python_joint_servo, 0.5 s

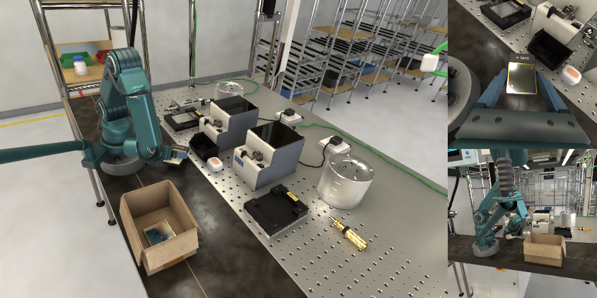R joints 39 35 128 50 60 11, 165 32 43, 12 76 -64, 99 -9 8, 66. Camera 418 -604 578, -11 80 -60, 98 19 8
arm.servo_j([0.678, 0.605, 2.241, 0.879, 1.048, 0.195])
arm.gripper.move(0.066)

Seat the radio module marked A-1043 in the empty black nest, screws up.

arm.servo_j([0.699, 0.561, 2.209, 0.848, 1.085, 0.277])
arm.gripper.move(0.056)
